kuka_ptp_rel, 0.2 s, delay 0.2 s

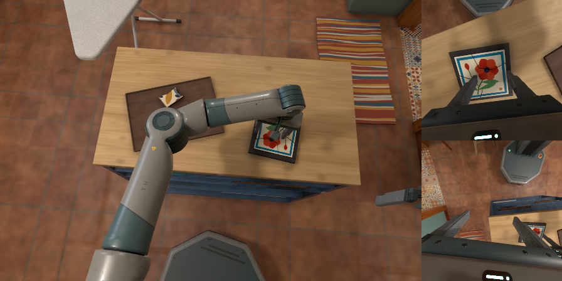R joints -25 135 29 116 126 -70 41, 497 -342 1136, 0 0 -100, 0 100 0, 128. L joints 79 11 -81 75 78 -93 67, 679 9 894, 0 0 -100, -9 100 0, 86. Torso joints 706. Camera 304 103 1831, 28 10 -95, 33 -94 0

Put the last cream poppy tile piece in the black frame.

L: GRIP(101.1)
